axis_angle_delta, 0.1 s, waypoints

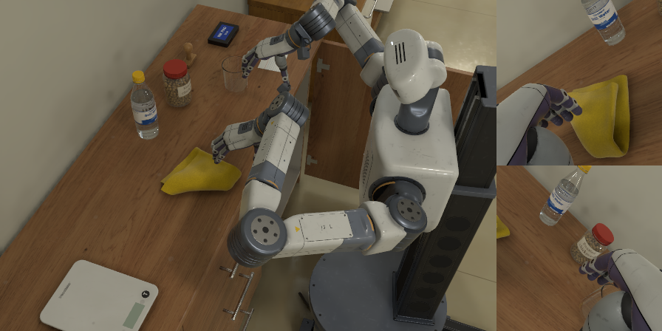R 416 -206 967, 10 -1 -99, 99 -4 10, 96, tips 15 -11 124, 21 104 125, 4 104 125, -12 105 122, -28 103 103. L 453 36 910, 8 -3 -100, -100 1 -8, 75, tips 15 -2 124, 21 -92 125, 4 -92 125, -12 -93 122, -28 -94 108. Base. Camera 279 1005 1987, 10 -65 -75, -99 -15 0

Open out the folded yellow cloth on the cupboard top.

right position: 0.5 0.2 -0.2; rotation: -0.09 0.05 0.99 2.3; gripper: 7.7; thumb: 0.0 1.3 0.1; index: 0.0 -1.3 0.1; middle: 0.0 -1.2 0.0; ring: 0.0 -1.2 0.0; little: 0.0 -0.7 0.4
left position: 0.6 -0.3 -0.2; rotation: 0.05 0.01 -1.00 7.6; gripper: 5.2; thumb: 0.0 -1.4 0.0; index: 0.0 1.2 0.0; middle: 0.0 1.2 0.0; ring: 0.0 1.2 0.0; little: 0.1 1.3 0.1
base: 0.0 0.0 0.0
